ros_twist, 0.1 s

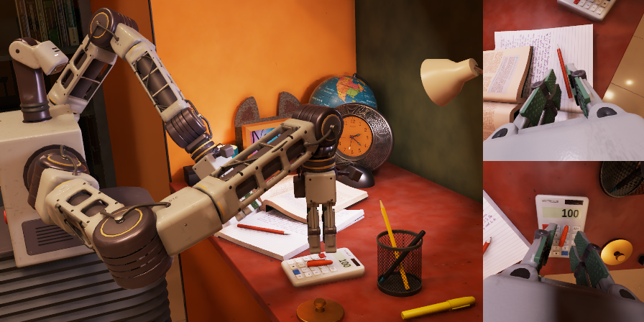R 510 -515 823, 0 0 -100, -38 -93 0, 35. L 442 -266 819, 41 -45 -79, -75 -67 -1, 22. Camera 35 -1481 1318, 30 91 -29, 94 -34 -8

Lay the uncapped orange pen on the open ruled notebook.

right_twist: {linear: {x: 0.000, y: 0.001, z: 0.100}, angular: {x: 0.00, y: 0.00, z: 0.00}}
right_gripper: {position: 0.035}
left_twist: {linear: {x: 0.004, y: 0.001, z: 0.097}, angular: {x: 0.00, y: 0.00, z: 0.00}}
left_gripper: {position: 0.022}
